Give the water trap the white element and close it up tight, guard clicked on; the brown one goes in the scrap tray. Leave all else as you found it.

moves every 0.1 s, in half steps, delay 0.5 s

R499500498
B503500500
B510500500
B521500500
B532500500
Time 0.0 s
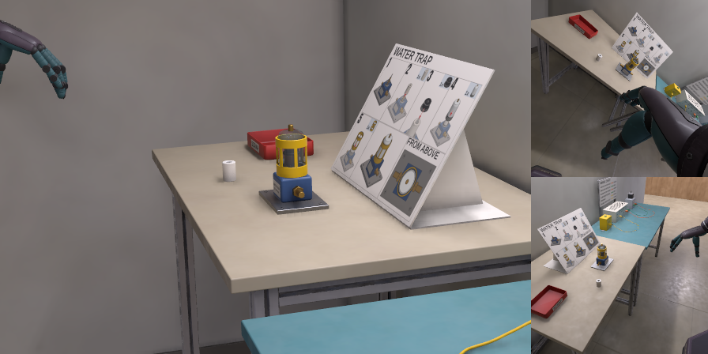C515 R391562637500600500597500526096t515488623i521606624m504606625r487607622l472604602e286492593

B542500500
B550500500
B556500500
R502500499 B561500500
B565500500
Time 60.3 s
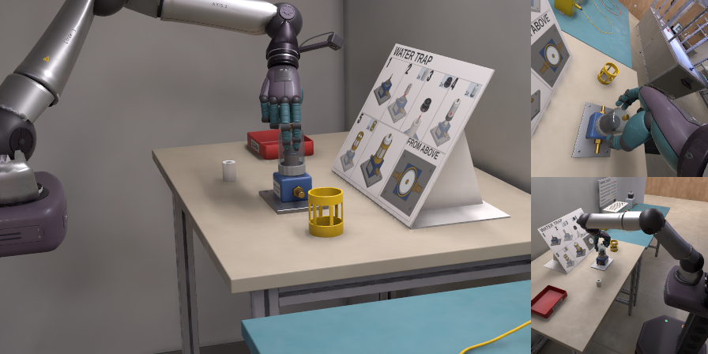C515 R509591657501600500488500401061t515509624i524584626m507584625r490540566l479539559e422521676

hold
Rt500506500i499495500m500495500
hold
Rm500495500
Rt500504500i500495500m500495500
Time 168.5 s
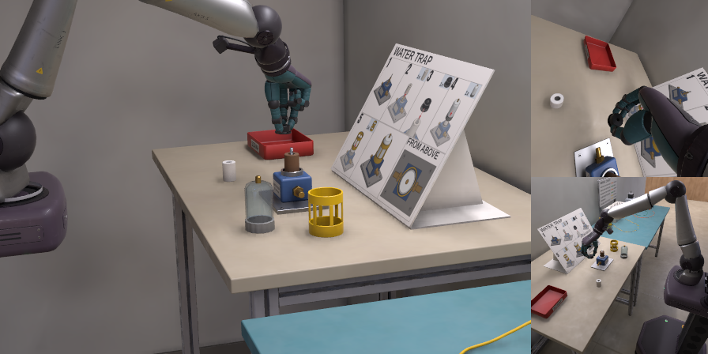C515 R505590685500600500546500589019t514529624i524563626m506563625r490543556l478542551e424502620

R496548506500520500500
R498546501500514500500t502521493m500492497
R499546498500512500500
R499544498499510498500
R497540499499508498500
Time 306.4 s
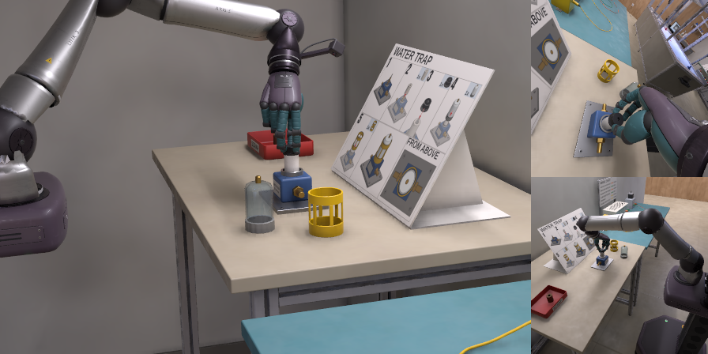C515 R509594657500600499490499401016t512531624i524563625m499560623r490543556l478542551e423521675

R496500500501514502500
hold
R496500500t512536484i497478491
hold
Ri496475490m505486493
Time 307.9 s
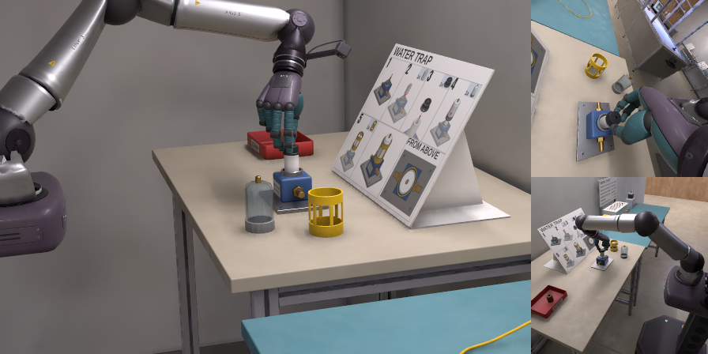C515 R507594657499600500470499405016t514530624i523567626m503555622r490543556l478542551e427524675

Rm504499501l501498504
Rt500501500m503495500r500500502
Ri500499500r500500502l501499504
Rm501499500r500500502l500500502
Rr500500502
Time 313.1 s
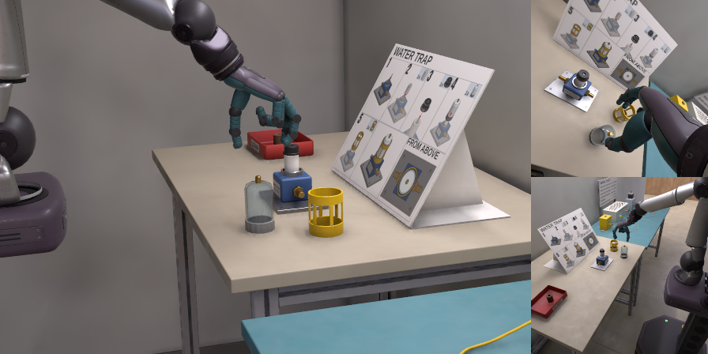C515 R495584624499600500597501524069t515504624i524589625m506589625r490540566l478539560e391492627

R494540485500472500500
R494544489500476500500
R495544491500482500500
R494544496500488500500
R495542498500492500500
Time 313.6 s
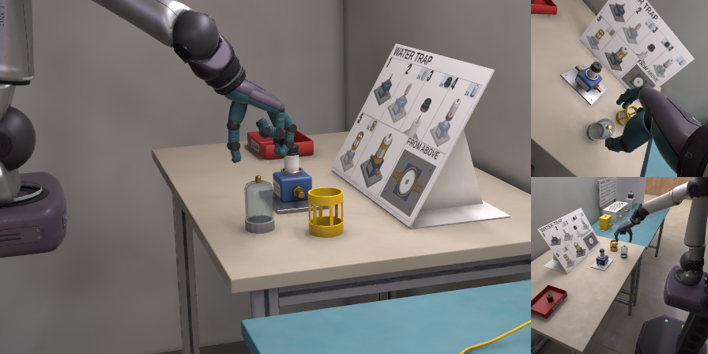C515 R493588620500600500587500549069t515504624i524589625m506589625r490540566l478539560e397493626

R497538499
R500536500500496500500
R498530501500496500500
R497520499
hold
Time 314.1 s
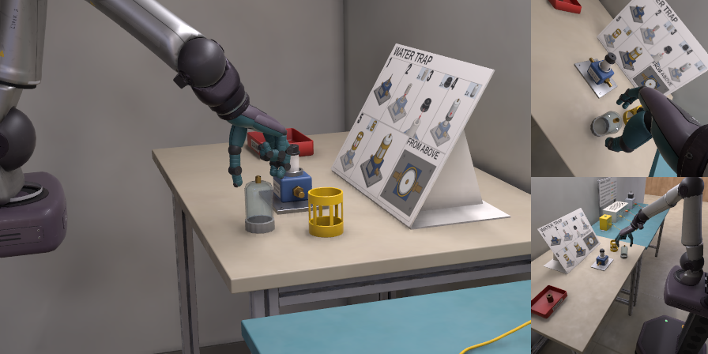C515 R493598618500600500579500562069t515504624i524589625m506589625r490540566l478539560e406495625

hold
hold
Rt500507500i500494500m500495500
R498500501
Rt500507500m500495500
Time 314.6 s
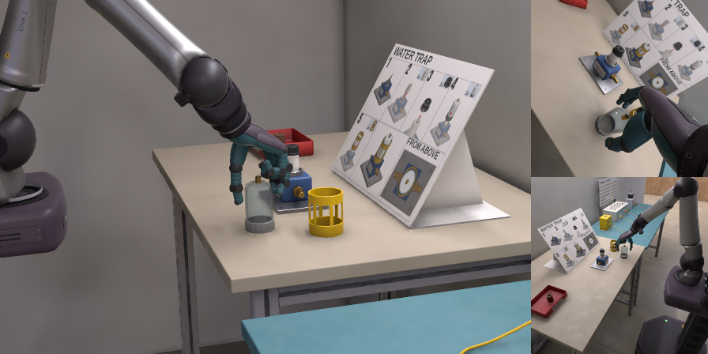C515 R493605618500600500577500564069t515504624i524589625m506589625r490540566l478539560e412497624

Rt500505500i500495500m500495500
R497500499t500505500i500495500m500495500
Ri500495500m500495500
Rt500504500i500495500m500495500
Rt500504500i500495500m500495500
Ri500495500m500495500
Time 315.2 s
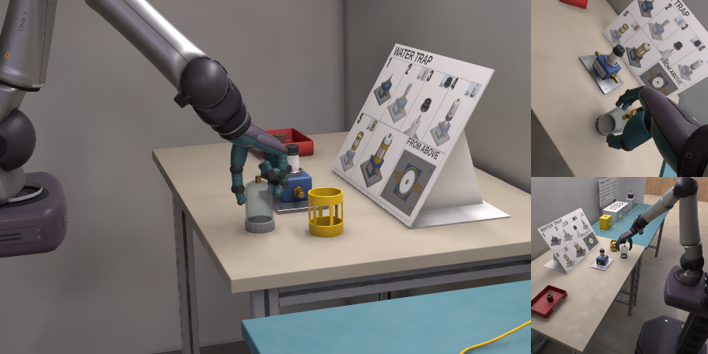C515 R493606618500600500577500564057t515511624i524583625m506584625r490540566l478539560e412497624

Rt500499500i500498500m500501500
Rt501513498i499494499m500495498r500500499l501501499
Rt502528493i498488497m500488496r500500497l501500497
Rt504539488i498482496m500482495
Rr500500497l501500497
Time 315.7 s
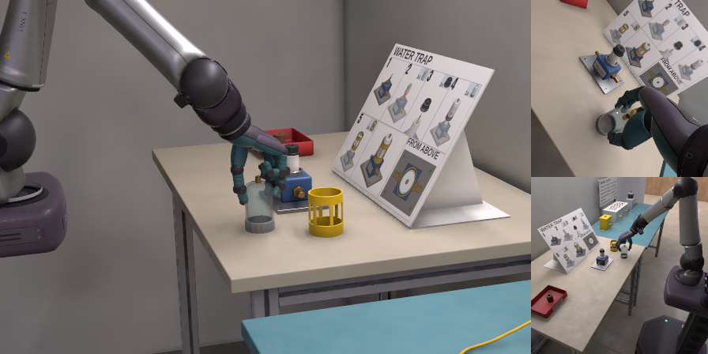C515 R492606618500600500577500564045t515516624i524576625m506577625r490540566l478539560e412497624

Rt504537488i498480495m499481494r500500497l501501497
hold
Rr500500497l500500498
Rm500481494r500501497l500500498
hold
hold
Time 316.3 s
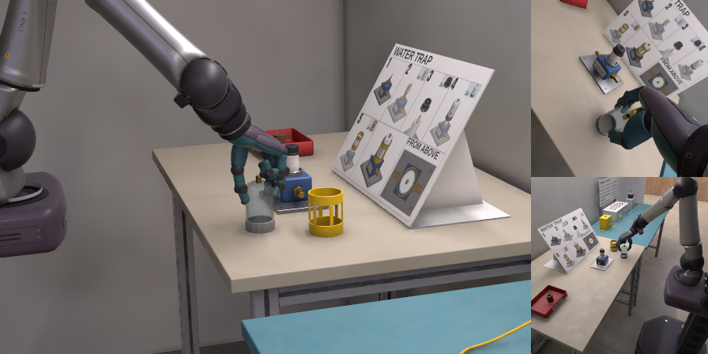C515 R492606618500600500577500564041t515519624i524574625m506576625r490540563l479539557e412497624

Rr500501498l500501498
hold
hold
Rr500501499l500501499
hold
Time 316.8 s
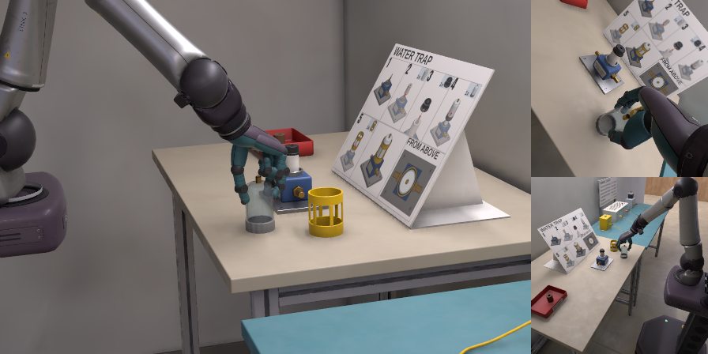C515 R492606618500600500577500564041t515519624i524574625m506575625r490541558l479540553e412497624

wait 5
R497488499500498500500
R497478499500496500500
R497468499500494500500
R497466499500492500500
R500460500500492500500
R500456500500490500500
R501452502500490500500
R499450503502486499500
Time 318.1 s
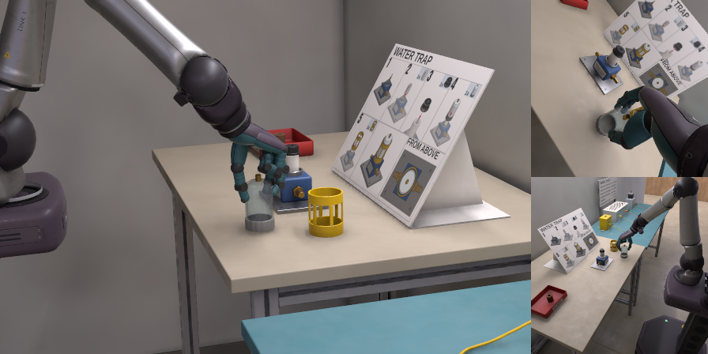C515 R492604618500600500576500565041t515519624i524574625m506575625r490542556l478541551e411496624

R500450506502482499500
R502446510500476500500
R504446516500470500500
R503448520500466500500
R504450522500464500500
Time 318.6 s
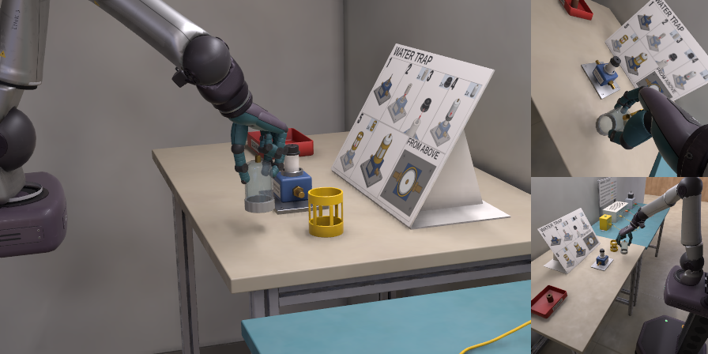C515 R493595618500600500572500570041t515519624i524574625m506575625r490542556l478541551e407495624

R505450524500462500500e520506507
R507450525501460502500
R509454529501458502500
R510462533500458500500
R513472540502458499500
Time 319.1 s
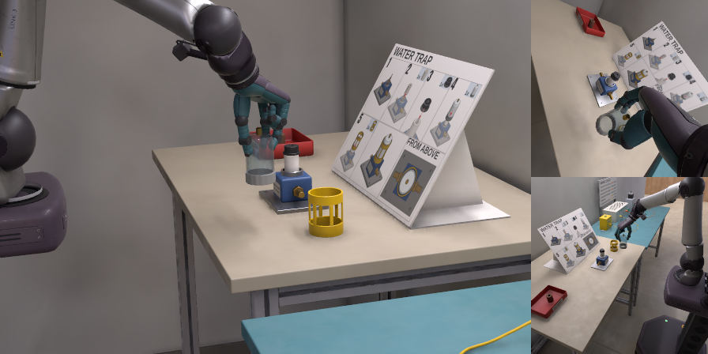C515 R493584621500600500557500582041t515519624i524574625m506575625r490542556l478541551e406495624

R515482546502458499500
R517492551500458500500
R520498552500458500500
R520500552500460500500
R520500552500460500500
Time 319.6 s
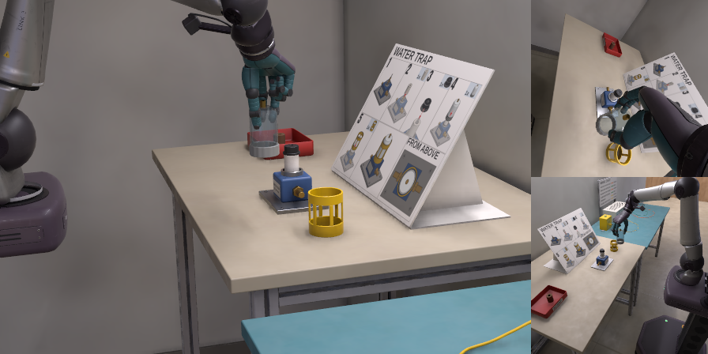C515 R496573627500600500529500596041t515519624i524574625m506575625r490542556l478541551e411496625

R519500551500462500500
R518500549502464499500
R518500547502466499500
R515500546500466500500
R516500543500466500500
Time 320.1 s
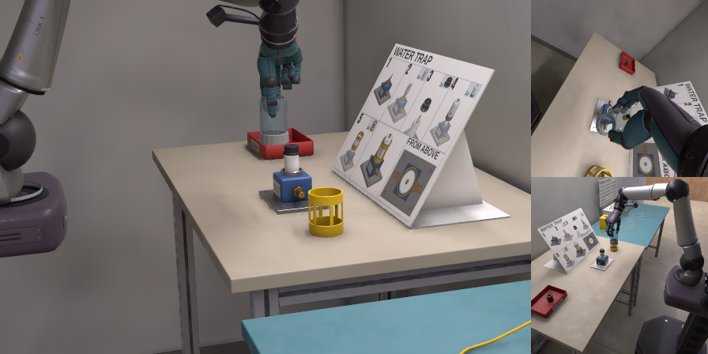C515 R500572638500600500496500600041t515519624i524574625m506575625r490542556l478541551e421500626

R514500537500468500500
R512504532500472500500
R507508523500474500500
R504512518500476500500
R503516507500478500500
